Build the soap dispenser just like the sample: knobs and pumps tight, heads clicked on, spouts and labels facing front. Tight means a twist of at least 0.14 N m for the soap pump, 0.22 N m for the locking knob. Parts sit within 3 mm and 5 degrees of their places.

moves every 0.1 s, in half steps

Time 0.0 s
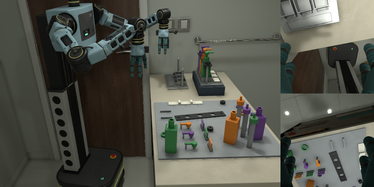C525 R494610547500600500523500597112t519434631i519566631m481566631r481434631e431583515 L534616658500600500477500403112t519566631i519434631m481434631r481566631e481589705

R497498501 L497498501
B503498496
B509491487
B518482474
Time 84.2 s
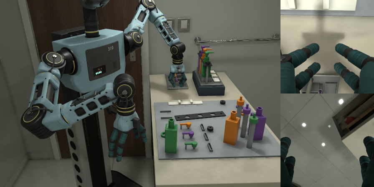C525 R485635429500600500565500576112t519434631i519566631m481566631r481434631e414608430 L551657609500600502400500501024t519520631i519480631m481480631r481520631e506547638

L540516393
L537516403
L531514416496500499500
L522512433
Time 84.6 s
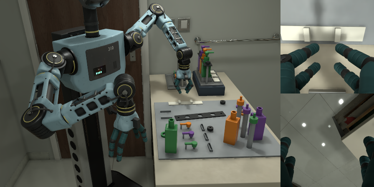C525 R485635429500600500565500576112t519434631i519566631m481566631r481434631e414608430 L558660591500600501400500500024t519520631i519480631m481480631r481520631e519556637

L517508453496500499500
L508504473
hold
hold
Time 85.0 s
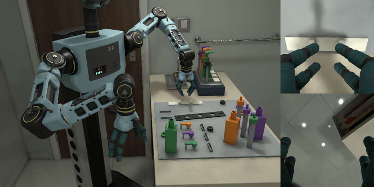C525 R485635429500600500565500576112t519434631i519566631m481566631r481434631e414608430 L560661586500600500400500500024t519520631i519480631m481480631r481520631e523561636

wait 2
Lt500502501i500498501m500497501r500503501
Lt500513504i500487504m500486504r500514504
Lt500529504i500471504m500470504r500530504
Lt500539500i500461501m500461501r500537501
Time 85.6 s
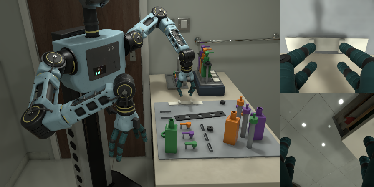C525 R485635429500600500565500576112t519434631i519566631m481566631r481434631e414608430 L560661586500600500400500500037t519527633i519474633m481474633r481526633e523561636

Lt500531497i500465497m500465497r500535497
Lt500520496i500477496
hold
hold
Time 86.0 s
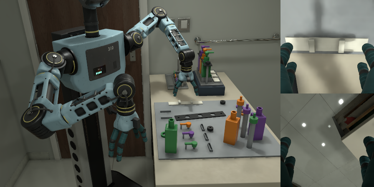C525 R485635429500600500565500576112t519434631i519566631m481566631r481434631e414608430 L560661586500600500400500500112t518565631i519436632m481436632r481564632e523561636

hold
L502502501t500488500i500511500m500511500r500489500
L507506503t500488500
L516512504t500489499i500511499m500511499r500490499
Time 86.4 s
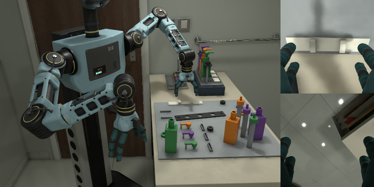C525 R485635429500600500565500576112t519434631i519566631m481566631r481434631e414608430 L561662586500600500400500500095t519555632i519444632m481444632r481556632e523562636

L520514504t500490499i500509499m500510499r500491499
L525514503500502500500t500489499i500510499m500511499r500490499
L525514503t500488500i500511500m500512500r500489500
L526516504t500487500i500512500m500512500r500488500
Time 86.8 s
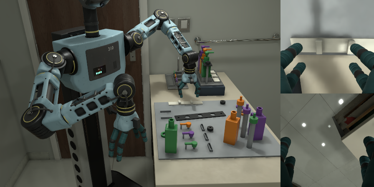C525 R485635429500600500565500576112t519434631i519566631m481566631r481434631e414608430 L564664587500600500400500501075t519544631i519453631m481454631r481547631e525565636

L524516505t500487500i500512500m500513500r500488500
L520512504t500488500i500512500m500512500r500488500
L514508501t500488500i500512500m500512500r500488500
L508504501t500495500i500512500m500512500r500488500
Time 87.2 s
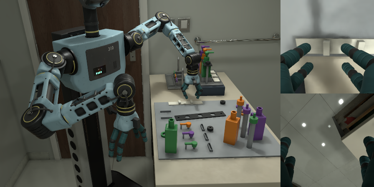C525 R485635429500600500565500576112t519434631i519566631m481566631r481434631e414608430 L569667587500600500400500501047t519529631i519466631m481467631r481534631e527568635

Lt500495500i500511500m500505500r500489500
Lt500497500i500505500m500505500r500495500
Lt500499500m500502500
Lt500495499i500508498m500510498r500492498
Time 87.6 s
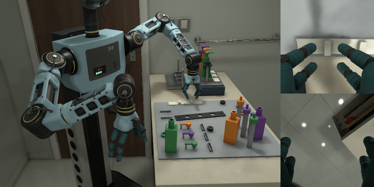C525 R485635429500600500565500576112t519434631i519566631m481566631r481434631e414608430 L569667587500600500400500501033t519524631i519475631m481475631r481525631e528569635

Lt500499500i500502500m500503500r500498500
Lt500495499i500509498m500508498r500491498
Lt500501501i500498501m500498501r500501501
hold
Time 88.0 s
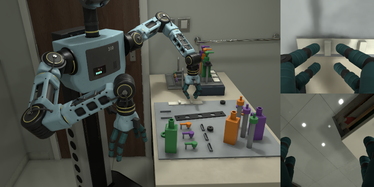C525 R485635429500600500565500576112t519434631i519566631m481566631r481434631e414608430 L569667587500600500400500501026t519522631i519480631m481480630r481520631e528569635

Li500496501r500504501
Lt500503501i500496501m500496501r500505501
Lt500513503i500487503m500487503r500514503
Lt500524503i500475503m500475503r500525503
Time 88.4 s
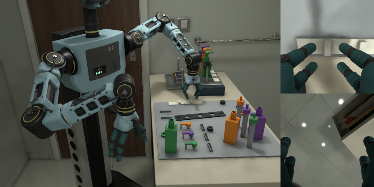C525 R485635429500600500565500576112t519434631i519566631m481566631r481434631e414608430 L569667587500600500400500501035t519526632i519475632m481475632r481526632e528569635

Lt500534500i500464500m500464500r500536500
Lt500531497i500466497m500466497r500533497
hold
hold
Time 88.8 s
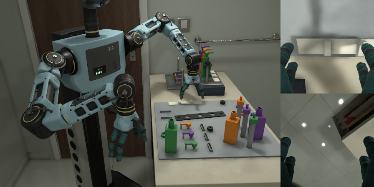C525 R485635429500600500565500576112t519434631i519566631m481566631r481434631e414608430 L569667587500600500400500501111t518564632i519437632m481437632r481563632e528569635

Lt500504499
Lm500498500
L496500500t500495500i500505500m500505500r500495500
L490500498t500495500
L482500497t500495500i500505500r500495500
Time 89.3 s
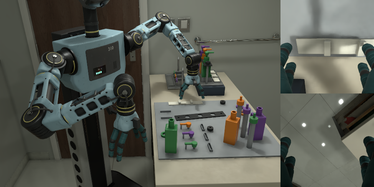C525 R485635429500600500565500576112t519434631i519566631m481566631r481434631e414608430 L569667587500600500400500501108t518562631i519438631m481438631r481562631e528569635

L471502497t500496500i500505500m500505500r500495500
L467502497t500498501i500503501m500503501r500497501
L465502497t500492501i500512502m500512502r500488502
L465506497t500497501i500505501m500505501r500496501
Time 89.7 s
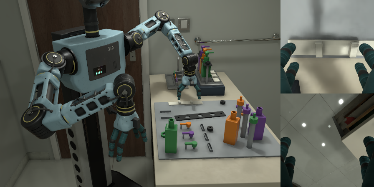C525 R485635429500600500565500576112t519434631i519566631m481566631r481434631e414608430 L564668587500600500400500501099t518558632i519443632m481443632r481556632e527567636

L469514496t500491501i500514502m500514502r500486502
L477518497t500500499i500500499m500501500r500500499
L487520499t500503498i500495498m500495498r500505498
L494516500t500505499r500509498
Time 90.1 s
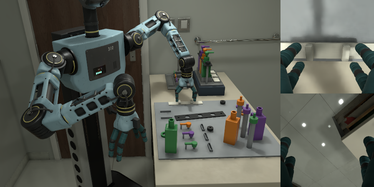C525 R485635429500600500565500576112t519434631i519566631m481566631r481434631e414608430 L560671586500600500400500501089t519554632i519449632m481450633r481551632e527567635

hold
Lt500501500
hold
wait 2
L500502500
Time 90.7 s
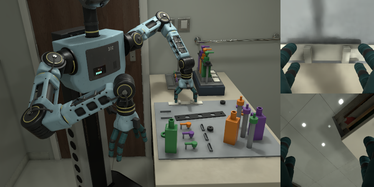C525 R485635429500600500565500576112t519434631i519566631m481566631r481434631e414608430 L560672586500600500400500501097t519557631i519444631m481443631r481557631e527568635

L500506500
L497510501500498500500
L497512501
L497510501
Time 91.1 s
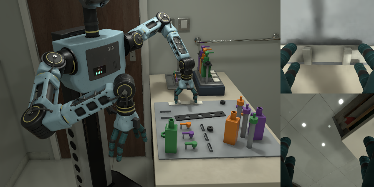C525 R485635429500600500565500576112t519434631i519566631m481566631r481434631e414608430 L560673586500600500400500501097t519557631i519444631m481443631r481557631e528569635

L497508501
hold
hold
hold
Lt500495500i500506500m500506500r500496500
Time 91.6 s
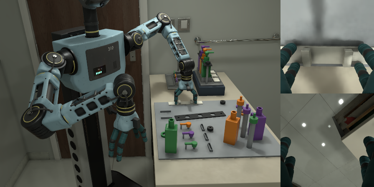C525 R485635429500600500565500576112t519434631i519566631m481566631r481434631e414608430 L560675586500600500400500500097t519557631i519444631m481443631r481557631e528569635

hold
Lt500495500m500506500r500496500
Lt500495500i500506500m500506500r500496500
Lt500495500i500506500m500506500r500496500
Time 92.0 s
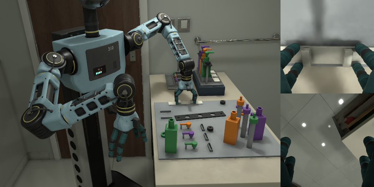C525 R485635429500600500565500576112t519434631i519566631m481566631r481434631e414608430 L560675586500600500400500500085t519551631i519449631m481450631r481553631e528569635

Lt500495500i500506500m500506500r500496500
Lt500495500i500506500m500506500r500496500
Lt500501500i500506500m500501500r500496500
Lt500496501i500506501m500507501r500495501
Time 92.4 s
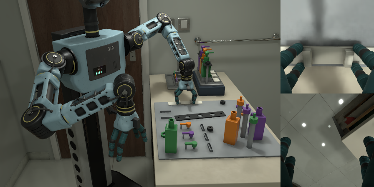C525 R485635429500600500565500576112t519434631i519566631m481566631r481434631e414608430 L560675586500600500400500500078t519549631i519454631m481452631r481550631e528570635

Lt500490500i500515500m500516500r500485500
Lt500482499i500523498m500526498r500476499
Lt500483499i500525498m500527498r500473499
Li500523497
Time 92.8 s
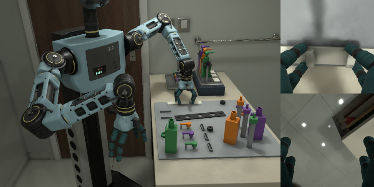C525 R485635429500600500565500576112t519434631i519566631m481566631r481434631e414608430 L560675586500600500400500500056t519534631i519461631m481458631r481552631e528569635

hold
hold
Li500513498
Li500507499
hold
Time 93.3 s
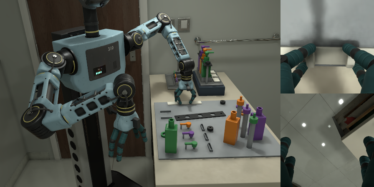C525 R485635429500600500565500576112t519434631i519566631m481566631r481434631e414608430 L560675586500600500400500500041t519531630i519474630m481458631r481552631e528569635

hold
L499494502
L499490502
L497482501
L496474500
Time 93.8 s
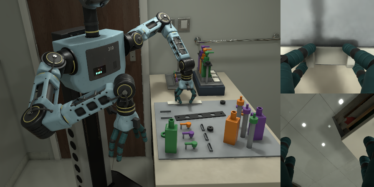C525 R485635429500600500565500576112t519434631i519566631m481566631r481434631e414608430 L560674587500600500400500500041t519531630i519474630m481458631r481552631e528569635

L496470500
L496470499
L498476499
L498482499
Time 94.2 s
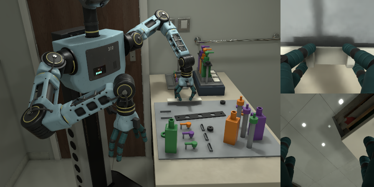C525 R485635429500600500565500576112t519434631i519566631m481566631r481434631e414608430 L560669587500600500400500500041t519531630i519474630m481458632r481552631e526565636

L498488499
hold
hold
L497498501
hold
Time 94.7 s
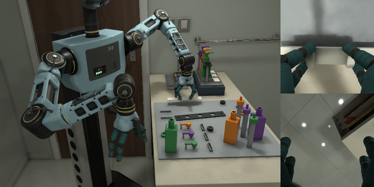C525 R485635429500600500565500576112t519434631i519566631m481566631r481434631e414608430 L560668586500600500400500500041t519531630i519474630m481458631r481552631e526565636

hold
hold
L496498505500506500500
L494498510500514500500
L490496515500522500500
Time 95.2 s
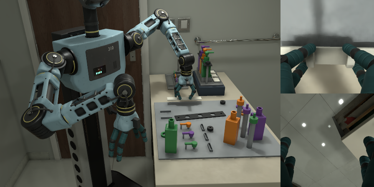C525 R485635429500600500565500576112t519434631i519566631m481566631r481434631e414608430 L560668587500600500400500505041t519531630i519474630m481458632r481552631e525564636

L486496520500530500500
L482494523500538500500
L480494529500542500500r500471499
L480494529500546500500
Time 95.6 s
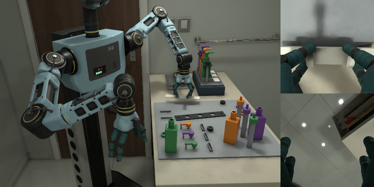C525 R485635429500600500565500576112t519434631i519566631m481566631r481434631e414608430 L557667591500600500404500526040t519531630i519475630m481458632r481552631e523560636

L479494530500546500500
L479492530500546500500
L479492530500546500500
L479492532500546500500
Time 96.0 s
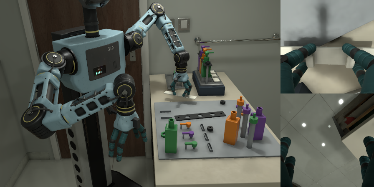C525 R485635429500600500565500576112t519434631i519566631m481566631r481434631e414608430 L554666596500600499413500549040t519531630i519475630m481458632r481552631e519556636

L479492532500546500500
L478492534502546501500
L480492535502546501500
L480492539500546500500
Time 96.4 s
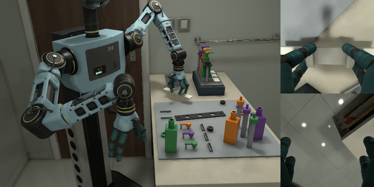C525 R485635429500600500565500576112t519434631i519566631m481566631r481434631e414608430 L551665602500600500429500571039t519531630i519475630m481458632r481552631e516551636

L481494542500546500500
L480494546500546500500
L481494548502546501500
L480494555502546501500
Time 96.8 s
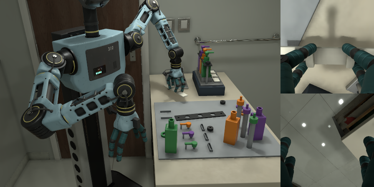C525 R485635429500600500565500576112t519434631i519566631m481566631r481434631e414608430 L548664610500600500454500589039t519531630i519476630m481458632r481552631e511548636

L482496562502546501500
L485496576500546500500
L489500588500544500500
L492500596500538500500
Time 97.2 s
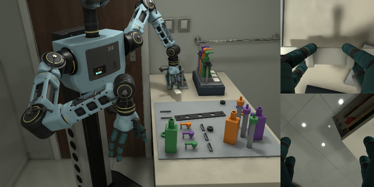C525 R485635429500600500565500576112t519434631i519566631m481566631r481434631e414608430 L545664623500600500479500598038t519531630i519476630m481458632r481552631e505546637

L495502599502534501500
L496502602502528501500
L496502602502524501500
L498502603500520500500
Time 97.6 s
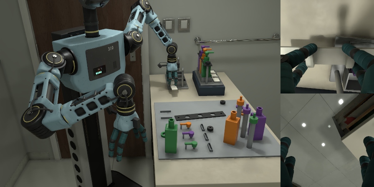C525 R485635429500600500565500576112t519434631i519566631m481566631r481434631e414608430 L545664638499600500493500600038t519531630i519476630m481458632r481552631e499549641

L500500603500516500500
L500500603
L500500603503506499500
L500502603
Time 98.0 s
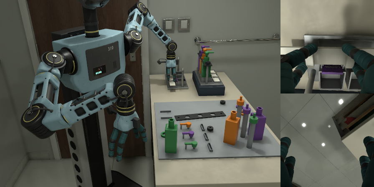C525 R485635429500600500565500576112t519434631i519566631m481566631r481434631e414608430 L546665655499600499500501600037t519531630i519477630m481458632r481552631e494554645

L499504601
L499512590
L498520575
L500528549
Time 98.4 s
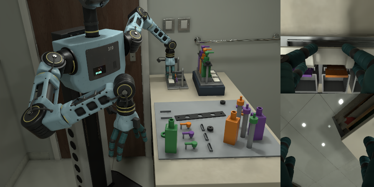C525 R485635429500600500565500576112t519434631i519566631m481566631r481434631e414608430 L546667672499600499501501600037t519530630i519478630m481458632r481552631e494561648

L500530526
L500522511
hold
hold
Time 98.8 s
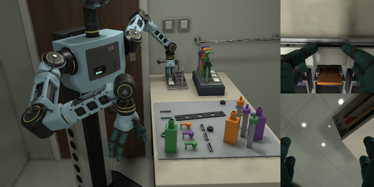C525 R485635429500600500565500576112t519434631i519566631m481566631r481434631e414608430 L546671674499600500501500600037t519530630i519478630m481458632r481552631e496565649

hold
hold
L498500499500502500500
hold
L496502499
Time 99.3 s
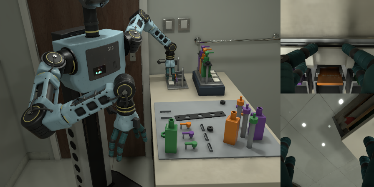C525 R485635429500600500565500576112t519434631i519566631m481566631r481434631e414608430 L546671674499600500502500600036t519530630i519478630m481458632r481552631e496565649

L496502499
L496502499
L498502499
L498502499
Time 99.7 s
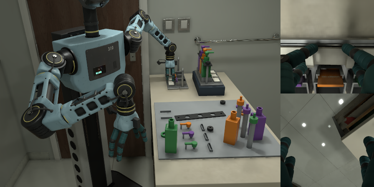C525 R485635429500600500565500576112t519434631i519566631m481566631r481434631e414608430 L546672674499600500502500600036t519530630i519478630m481458632r481552631e496566649

L498502499
L498502499
L498502499
L498502499
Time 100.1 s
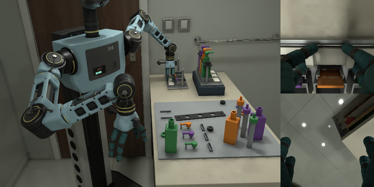C525 R485635429500600500565500576112t519434631i519566631m481566631r481434631e414608430 L546673674499600500502500600036t519530630i519478630m481458632r481552631e496566649

L498502499498502499500
L498504499
L498504499
L498504499
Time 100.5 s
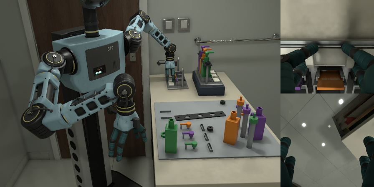C525 R485635429500600500565500576112t519434631i519566631m481566631r481434631e414608430 L546673674499600500502500600036t519530630i519478629m481458632r481552631e496567649

L500504500
L500504500
Li500501500
L498498499
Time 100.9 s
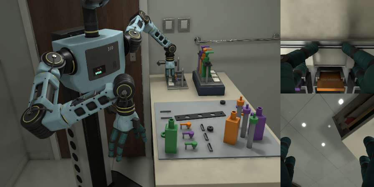C525 R484635429500600500565500576112t519434631i519566631m481566631r481434631e414608430 L546674674500600500502500600036t519530630i519478629m481458632r481552631e496567649

hold
hold
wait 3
L501500498t500503501i500498501m500520498r500474500
L501498498t500512502i500485503m500506501r500487502
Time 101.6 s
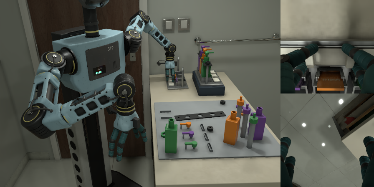C525 R485635429500600500565500576112t519434631i519566631m481566631r481434631e414608430 L546674674499600499502501600036t519530630i519478630m481458632r481552631e496567649

Lt500521501i500470502m500491500r500500501
Lt500523500i500467501m500486500r500505501
Lt499521498i500469498m500485499r500506500
Lt499516498i500480497m500490499
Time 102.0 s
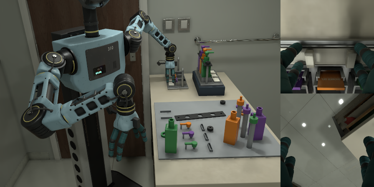C525 R485635429500600500565500576112t519434631i519566631m481566631r481434631e414608430 L546674674499600499502501600089t519553632i519448632m481447632r481556632e496567649

Lt499511497i500493498m500496499
Lt499505499i500500499r500500499
Lt500497501i500503501r500499500
Lt500494502
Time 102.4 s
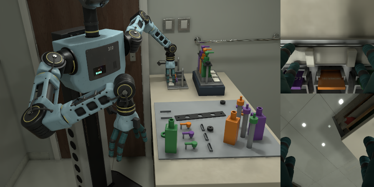C525 R485635429500600500565500576112t519434631i519566631m481566631r481434631e414608430 L547674674499600500503500600106t518563630i519441630m481443631r481558631e496567649

hold
hold
L496480499
L497460497
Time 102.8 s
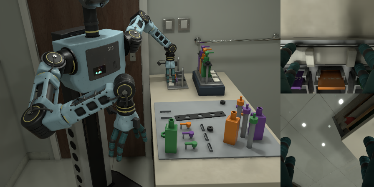C525 R485635429500600500565500576112t519434631i519566631m481566631r481434631e414608430 L546673674499600500503500600099t518558631i519442631m481443631r481557631e496566649

L496432490
L494418476
L494430439
L495454403500502500500
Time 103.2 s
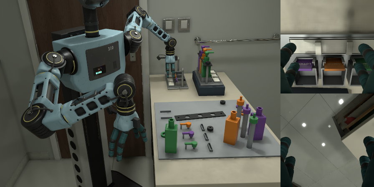C525 R485635429500600500565500576112t519434631i519566631m481566631r481434631e414608430 L546661670500600500503500600099t518558631i519443631m481443631r481557631e491558647

L498472376
L498480366
L500480360497502501500
L503480361e524456473
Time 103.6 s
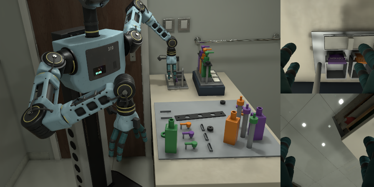C525 R485635429500600500565500576112t519434631i519566631m481566631r481434631e414608430 L546657649500600501504499600099t518558631i519443631m481443631r481557631e491549642

L514480361497504501500
L526482364
L537482364
L542482366496502499500
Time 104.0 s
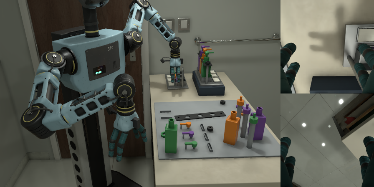C525 R485635429500600500565500576112t519434631i519566631m481566631r481434631e414608430 L550654626499600501505499600099t518558631i519443631m481443631r481557631e498544638

L542482366496504499500
L542482368
L544482369498504499500
L543480371
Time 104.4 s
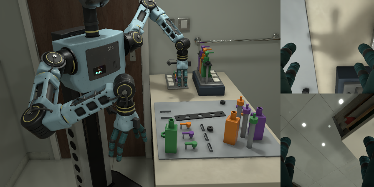C525 R485635429500600500565500576112t519434631i519566631m481566631r481434631e414608430 L558651604499600501507499600099t518558631i519443631m481443631r481557631e509547637

L537478370498504499500
L528474371
L515472370496504499500
L507472369
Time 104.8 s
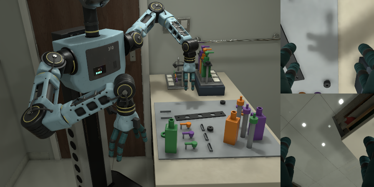C525 R485635429500600500565500576112t519434631i519566631m481566631r481434631e414608430 L563647582499600501509499600099t518558631i519443631m481443631r481557631e522556635

L495474367498504499500
L486472367498504499500
L480472372
L475472374
